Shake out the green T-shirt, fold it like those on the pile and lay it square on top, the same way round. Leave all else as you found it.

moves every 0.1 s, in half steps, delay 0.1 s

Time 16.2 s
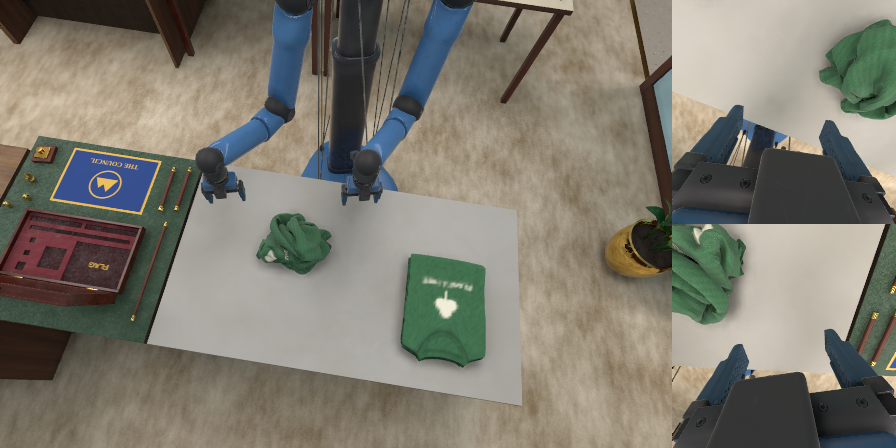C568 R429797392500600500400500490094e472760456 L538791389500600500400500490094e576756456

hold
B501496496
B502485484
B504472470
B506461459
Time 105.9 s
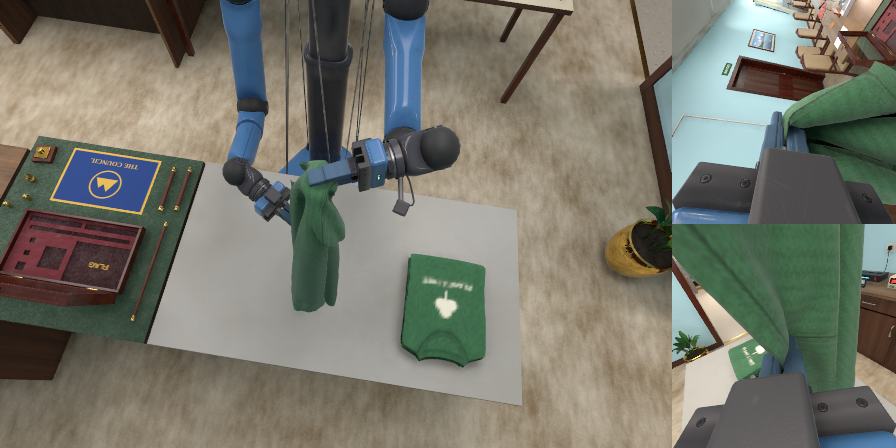C568 R496741345578514439438500421007e451759456 L500652331403511476510599506007e557712390

hold
hold
hold
hold
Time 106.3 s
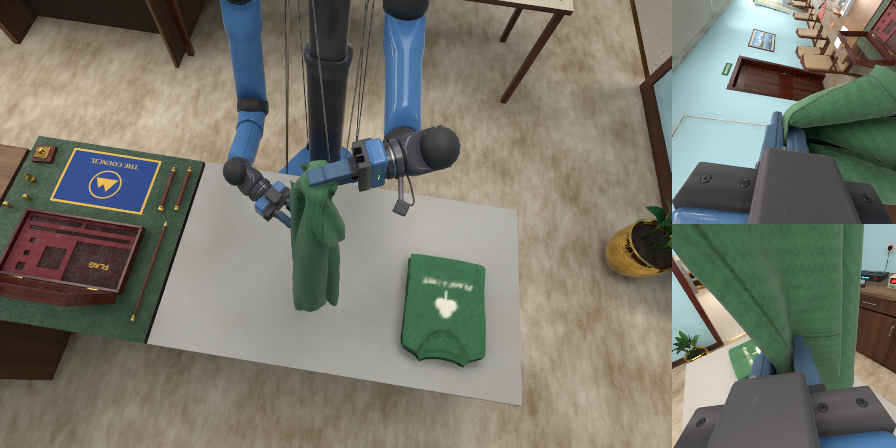C568 R496741345578514439438500421024e451759456 L500652331403511476510599506007e557712390

hold
hold
hold
hold
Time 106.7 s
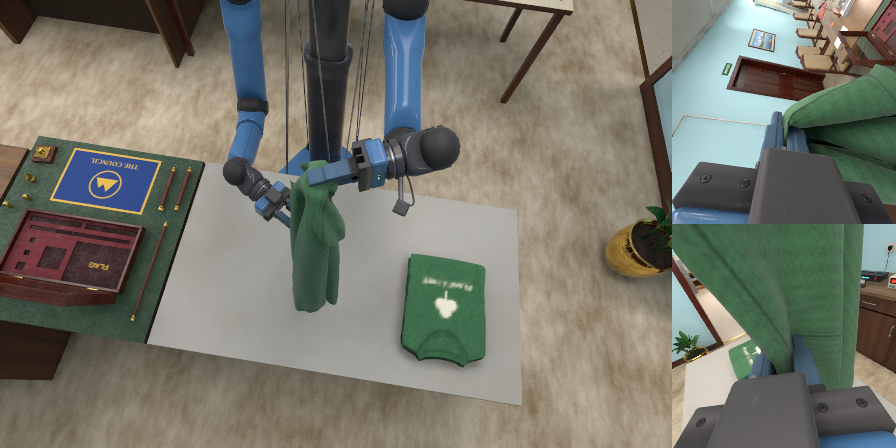C568 R496741345578514439438500421024e451759456 L500652331403511476510599506007e557712390

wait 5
R498500501500500500510
hold
R501498502
hold
hold
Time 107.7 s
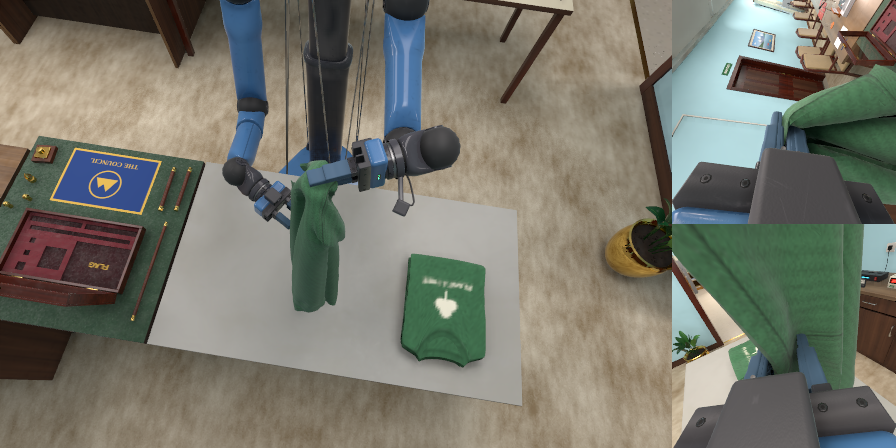C568 R496741345578514439438500421034e451759457 L500652331403511476510599506007e557712390

hold
hold
R497500502
R494498506
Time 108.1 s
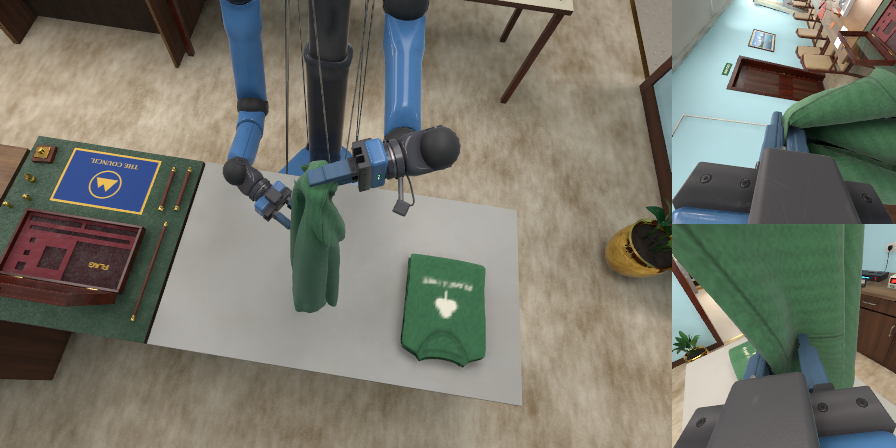C568 R496741345578514439438500421034e451759457 L500652331403511476510599506007e557712390

R495498507
R495498507
R495496507
R495498507
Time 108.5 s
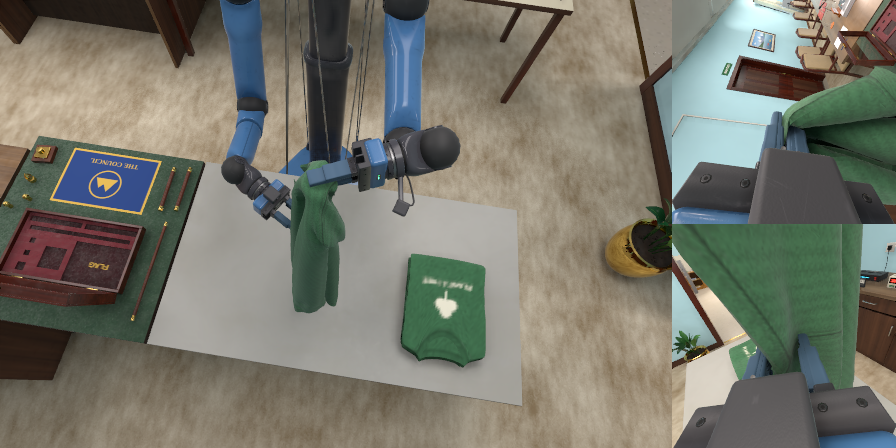C568 R494740347578514439438500421034e450760458 L500652331403511476510599506007e557712390

R493498508
R493498508
hold
R499498503
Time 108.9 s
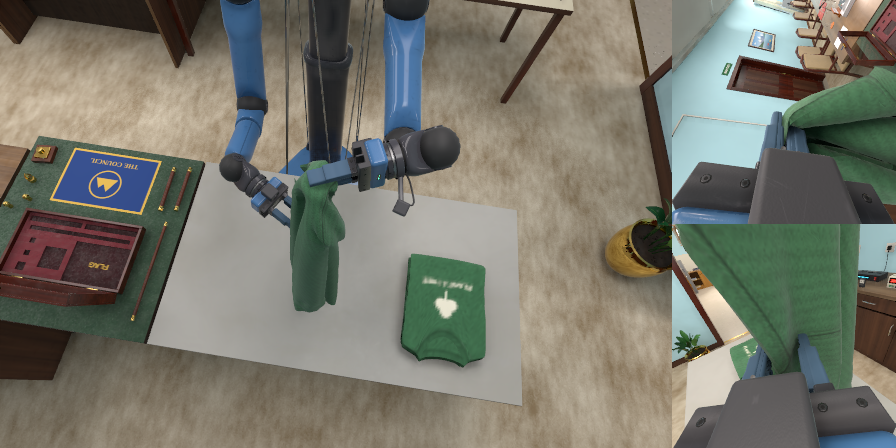C568 R493740348578514439438500421034e450760459 L500652331403511476510599506007e557712390

hold
hold
hold
hold
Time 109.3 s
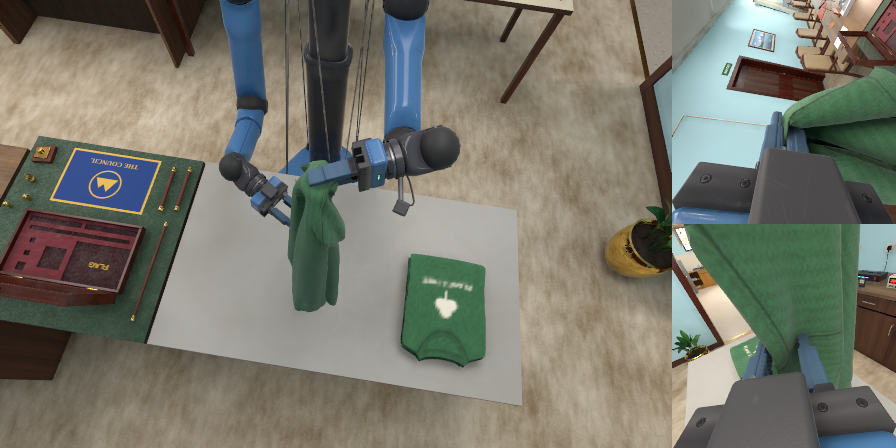C568 R493740348578514439438500421034e450760459 L500652331403511476510599506007e557712390

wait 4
R500500500500500500466
R502500499
R503500498
R503500498
hold
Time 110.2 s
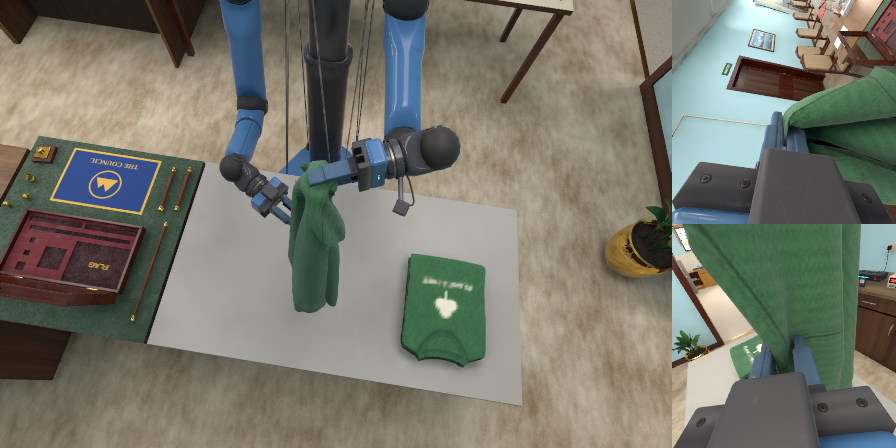C568 R494740348578514439438500421009e450760458 L500652331403511476510599506007e557712390

hold
hold
hold
hold
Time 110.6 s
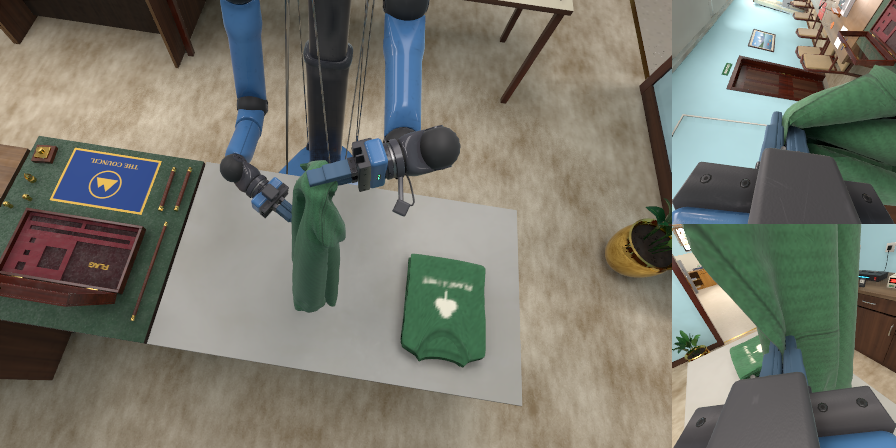C568 R494740348578514439438500421006e450760458 L500652331403511476510599506007e557712390

hold
hold
hold
hold
hold
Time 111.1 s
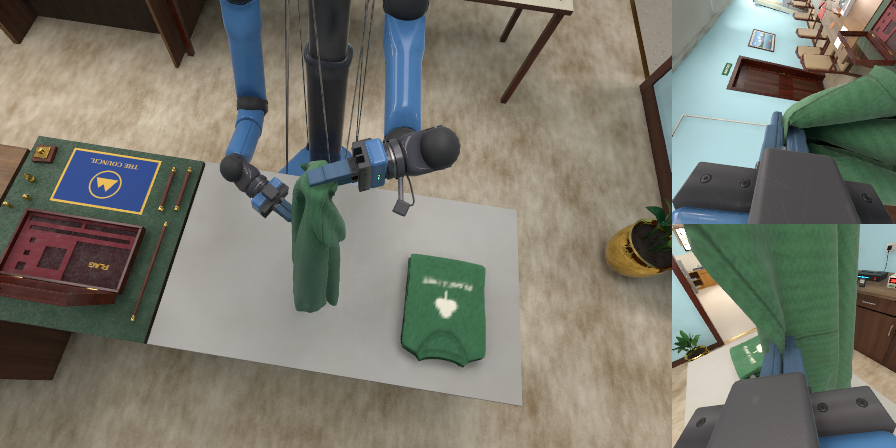C568 R494740348578514439438500421006e450760458 L500652331403511476510599506007e557712390

hold
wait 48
R492496502498502504500 L502500503498496501500
R480492505495504507500 L504502502500494500500
R466488508491508512500 L506504503500490500500
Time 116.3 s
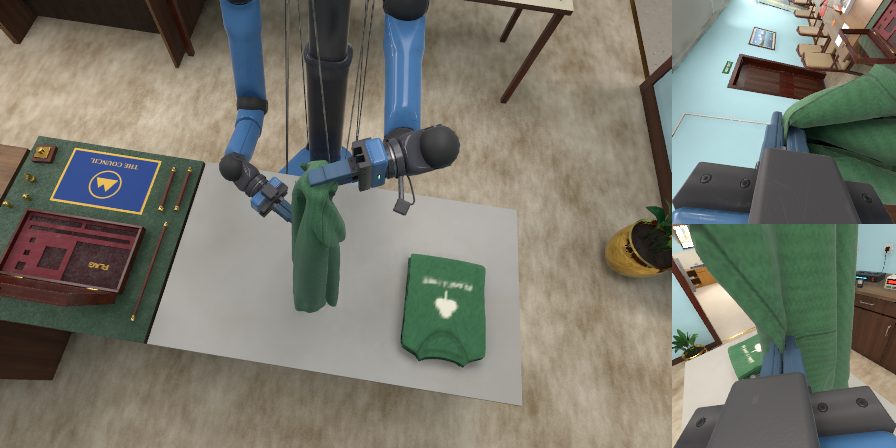C568 R492739348576515437437496422006e450760459 L501653331404511474510599506007e557713390

R455482510487510517500 L509506504499486498500
R448478509484512521500 L510506506499482498500
R445474508482512522500 L512506505500480500500
R447472507482514522500 L512508505500482500500
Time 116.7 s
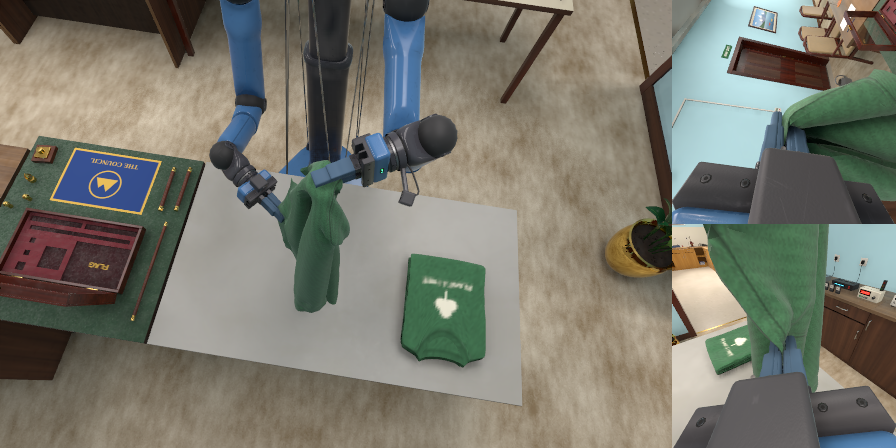C568 R480735350568518429433478430006e448761462 L503654332408512461509599507007e557718393

R448470506483514523500 L514508504501482497500
R450466505483514523500 L514508504501480497500
R452466504482514522500 L513508502500480500500
R455464505482514522500 L514506501500482500500
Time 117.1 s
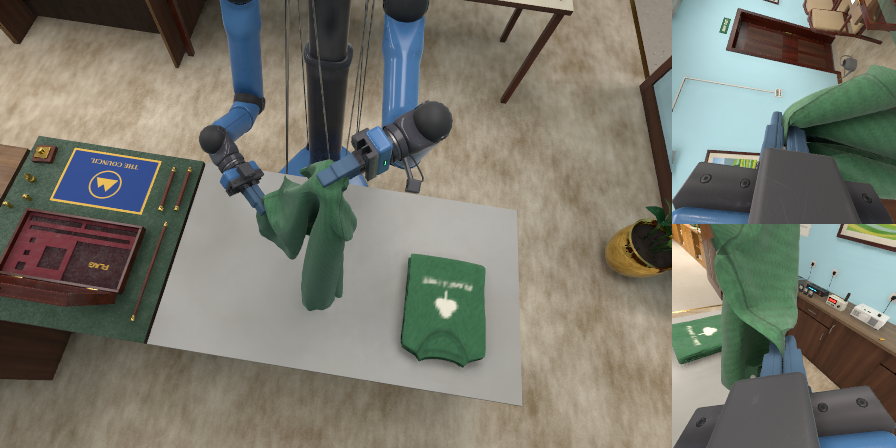C568 R470729351558519421431460440006e447761463 L506656332414513450509599509007e557721394

R458462503484512521500 L515506503501482497500
R463460503487512521500 L515506503501482497500
R464460502488512523500 L516506500501482497500
R464456502491512524500 L518506499501482497500
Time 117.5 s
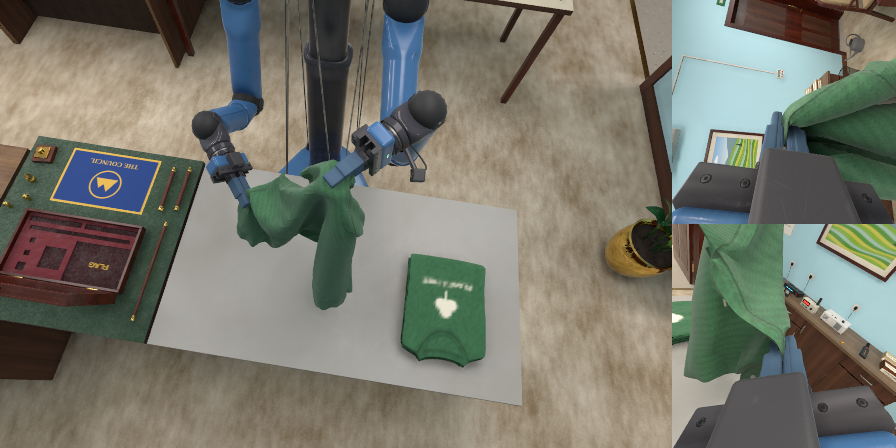C568 R460719351546518413435440453006e446761462 L510658332424514437509599511007e556725397

R466454501494512522500 L517506502501482497500
R467450498494512522500 L517506502502482496500
R466448496493512525500 L519506501502482496500
R469446497493512525500 L519506501502482499500
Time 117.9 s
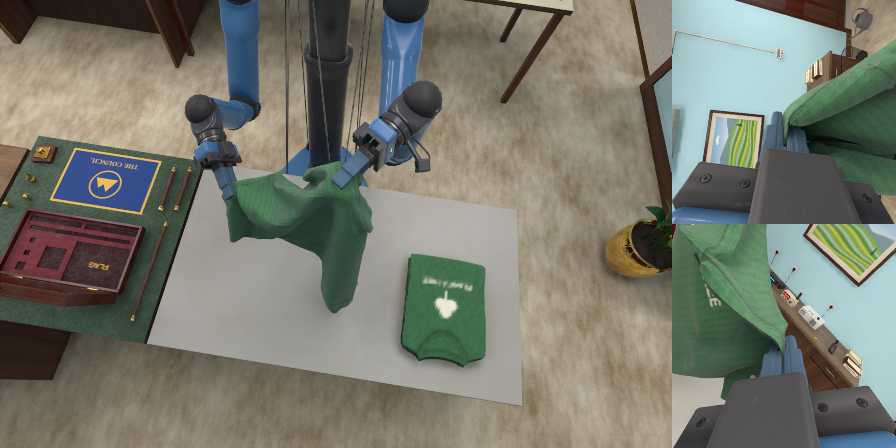C568 R452708351534521408444427462006e444758454 L514660332433517427510598514007e554726398

R472444495494510522500 L519504501501482497500
R474442494494510522500 L519504501502482496500
R476442495492512523500 L518504499502482496500
R481442495493512525500 L518504499501482497500
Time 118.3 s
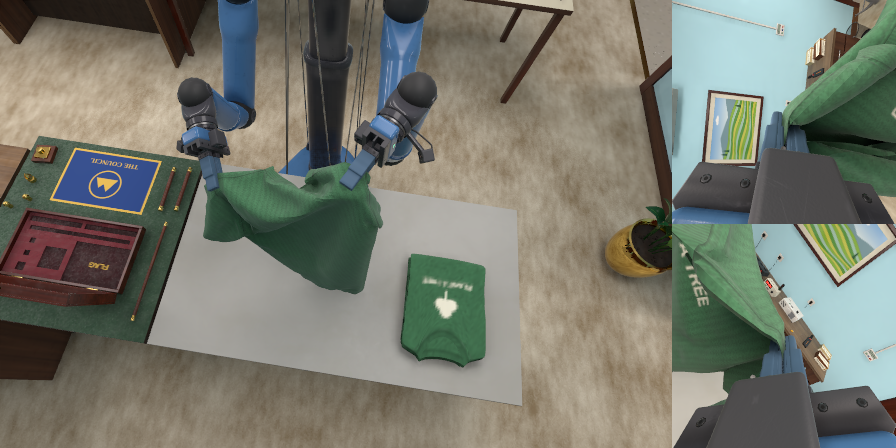C568 R447698350524522405453417469006e442754446 L518661332443519420509598517007e553727399

R483442494495512524500 L517502502501482497500
R485444495498508524500 L517502502502484496500
R488444495500506525500 L517500502503484498500
R490444494500508525500 L514500501503482498500
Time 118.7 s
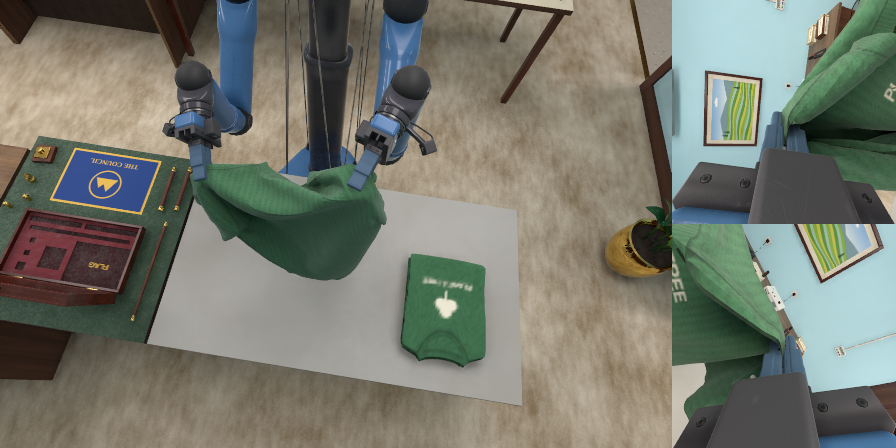C568 R443683348512523403470408475006e441745432 L522662332456522413509598520007e550727399

R490444494500508525500 L514502501502482496500
R490444494502506524500 L515500503501484497500
R490442494502506524500 L515500503502484499500
R493446495502506524500 L514500504503484498500
